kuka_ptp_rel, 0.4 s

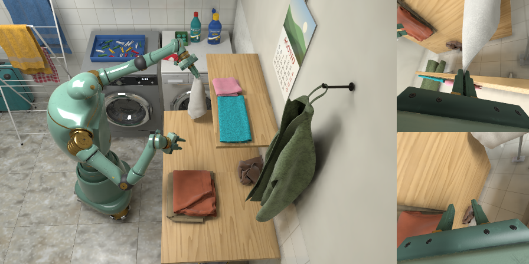R joints 60 30 -21 108 86 -110 -62, 615 -193 1054, 64 38 -67, 43 55 72, 39. L joints 106 21 -44 50 108 -97 -170, 721 163 1246, 56 -56 -61, 71 71 0, 3. Torso joints 272. Base. Camera 609 -1165 2450, 6 60 -80, 100 -6 3

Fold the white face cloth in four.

L: GRIP(0.5)
